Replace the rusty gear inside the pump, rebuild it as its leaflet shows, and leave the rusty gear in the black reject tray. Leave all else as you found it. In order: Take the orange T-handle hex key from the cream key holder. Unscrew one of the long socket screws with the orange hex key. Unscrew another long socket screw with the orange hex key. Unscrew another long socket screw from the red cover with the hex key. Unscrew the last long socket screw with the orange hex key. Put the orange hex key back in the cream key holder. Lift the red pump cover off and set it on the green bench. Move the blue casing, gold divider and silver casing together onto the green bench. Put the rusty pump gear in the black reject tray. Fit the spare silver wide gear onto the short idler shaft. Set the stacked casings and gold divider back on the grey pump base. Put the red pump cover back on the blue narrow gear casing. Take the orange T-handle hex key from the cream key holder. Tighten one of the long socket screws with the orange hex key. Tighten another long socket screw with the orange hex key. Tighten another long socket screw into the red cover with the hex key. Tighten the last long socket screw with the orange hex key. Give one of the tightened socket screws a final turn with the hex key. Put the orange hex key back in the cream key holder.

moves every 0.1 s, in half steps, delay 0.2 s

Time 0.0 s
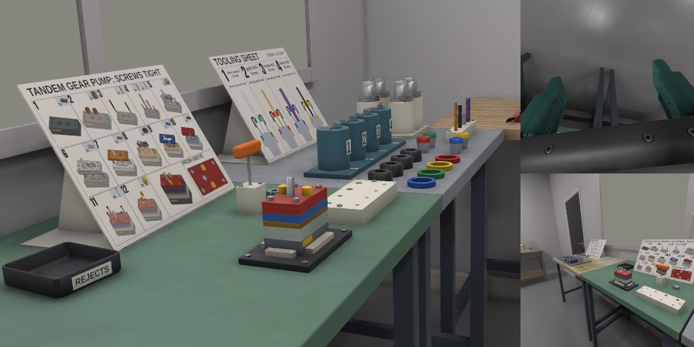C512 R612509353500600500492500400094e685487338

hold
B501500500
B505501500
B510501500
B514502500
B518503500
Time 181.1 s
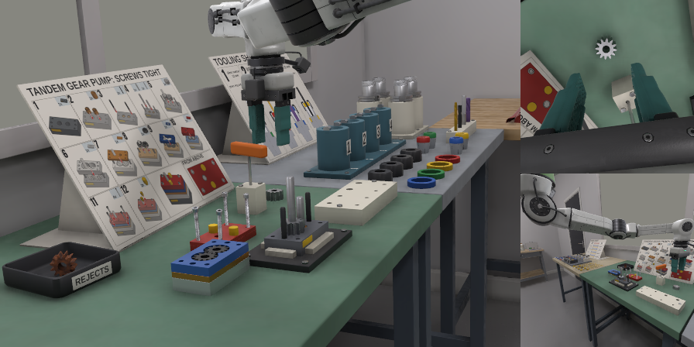C512 R503560567500600499575499433052e521496487

hold
R500502500
hold
hold
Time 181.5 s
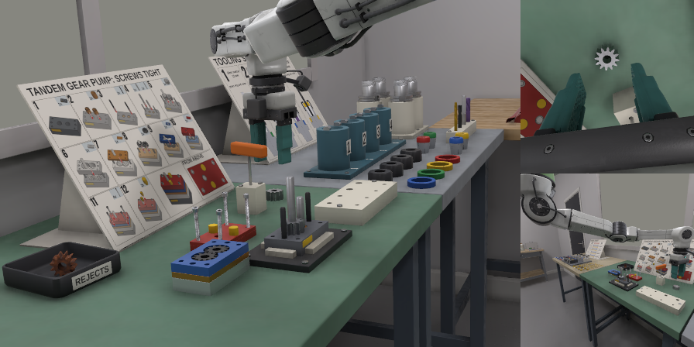C512 R503565567500600499575499433052e522498487

R500518498
R498540496
R498562496
R498568498
R500560500
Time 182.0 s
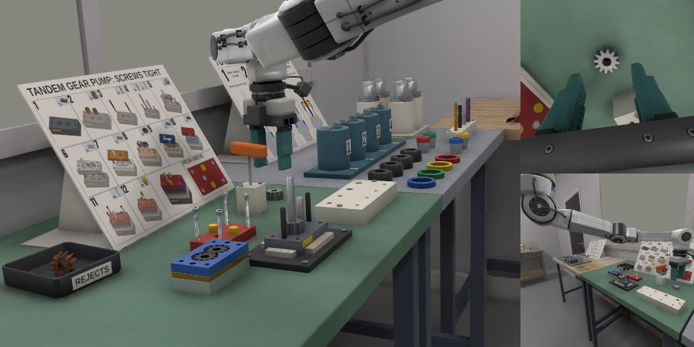C512 R503569567500600499574499433052e523500488

R500538500
R500518500
R500506500
hold
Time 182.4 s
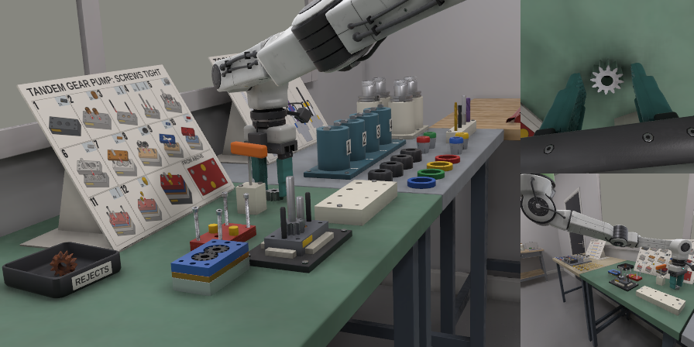C512 R503581567500600499574499433052e527504490

hold
R500498500500500500460
R500498500500500500460
R500498500500500500460
hold
R500500500500500500460
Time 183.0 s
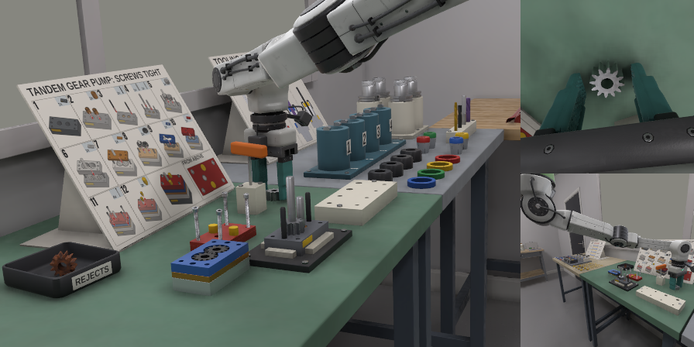C512 R503582567500600499574499433052e528504490

R500500500500500500462
hold
hold
R500496500
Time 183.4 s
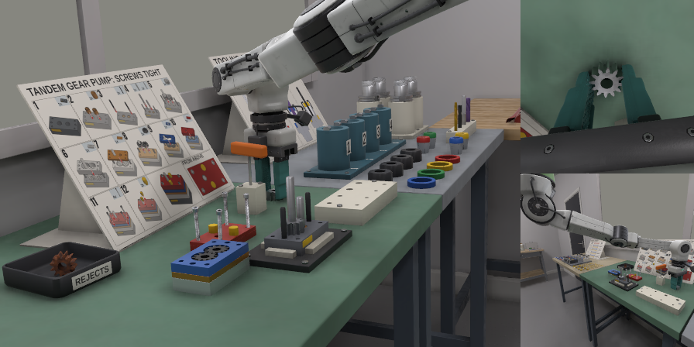C512 R503582567500600499574499433033e528504491

R500476500
R500448500e474480481
R500418500
R502398496500502500500
R503388488500514500500
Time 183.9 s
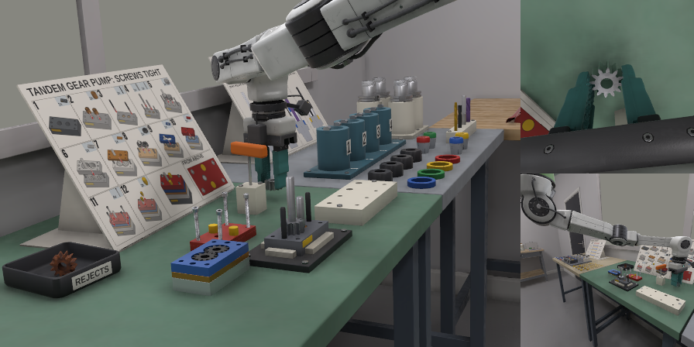C512 R503575567500600500574500433033e525502489

R503394475500528500500
R505416457500548498500
R509444441500566498500e453490439
R508472433498576500500
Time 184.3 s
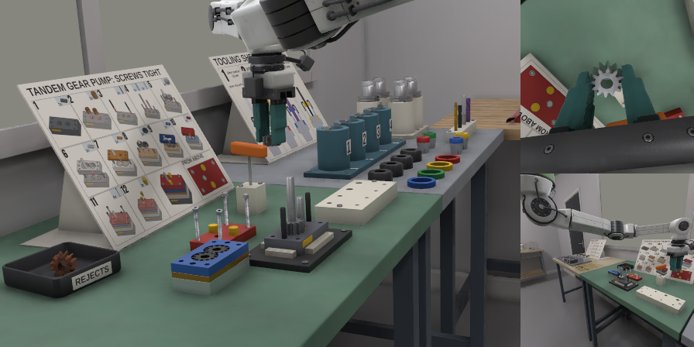C512 R503552563499600500564501423033e516496482

R510490430498580500500
R510502430498582498500
R510504430498582498500e472512433
R510504428498580498500e472502433
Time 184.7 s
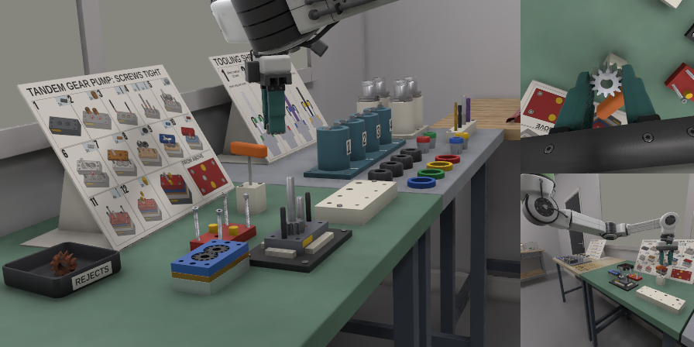C512 R505547549499600500513500401033e507496468

R510502428500580498500
R510502430500580498500
R512504430498580500500
R510502430498580500500e485498435
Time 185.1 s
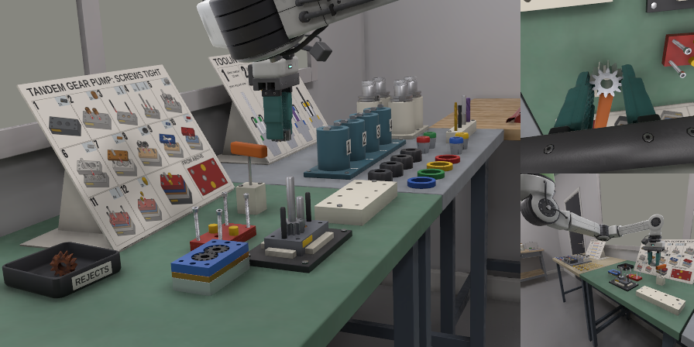C512 R507548534500600501455500411033e501497453

R508502431498580498500e486494433
R508502431500580498500e488492433
R510502430500580500500
R510502430500580500500
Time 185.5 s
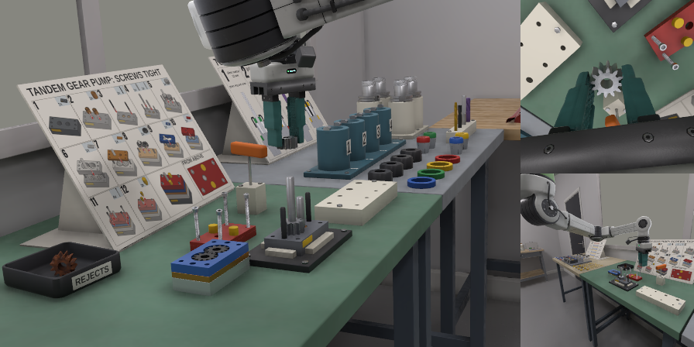C512 R509548519500600500413500451033e498498439

R510502430498580500500
R508502433498578500500
R509502437498574500500e499486440
R508500451500558498500e501486452
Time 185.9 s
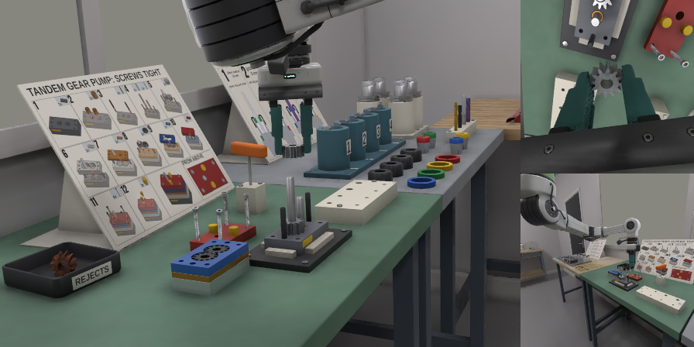C512 R512549504500600500400500509033e497497424

R506500467500538498500
R502500484500520500500
hold
hold
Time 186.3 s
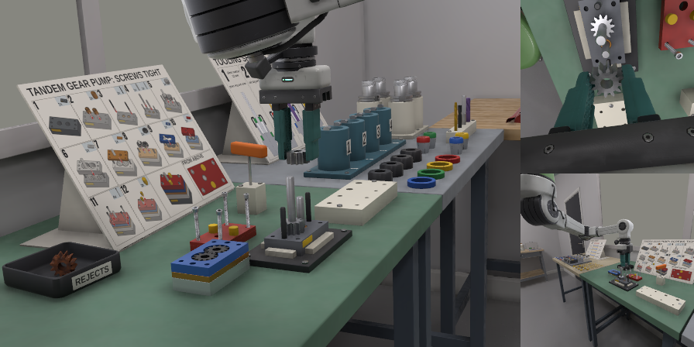C512 R513550495500600500411500545033e497495414

hold
R500520500
R500542500
R500554500
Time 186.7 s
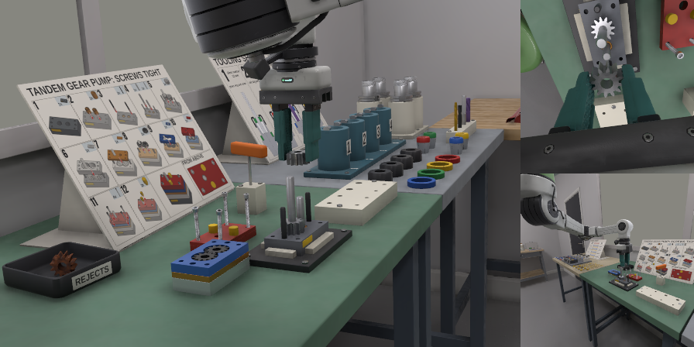C512 R513550494500600500411500546033e497495413

R500554500
R500544500
R502532498
R500532500e504510500
